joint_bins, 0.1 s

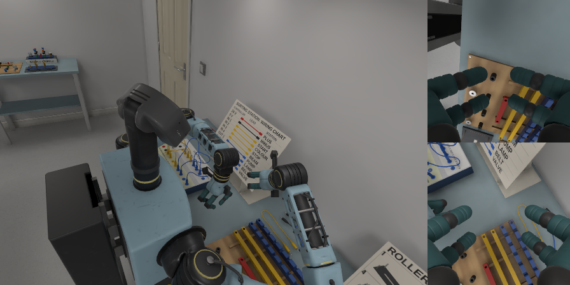R joints 70 46 -50 124 84 -79 102, 447 -45 304, 32 56 -76, 87 -49 0, 56, tips 19 -37 119, 19 36 119, -19 36 119, -19 -37 119. L joints 88 30 -86 124 99 -91 -76, 301 38 171, -15 -3 -99, 97 17 -16, 22, tips 19 19 109, 19 -19 109, -19 -19 109, -19 19 109. Torso joints 691. Base. Camera -48 -401 862, 48 66 -58, 84 -53 9

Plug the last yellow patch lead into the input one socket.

128 128 128 128 128 128 128 130 128 128 128 128 128 128 128 128 128 128 128 128 128 128 128 128 128 128 128 51 128 128 128 128 128 128 128 128 128 128 128 128 128 137 121 118
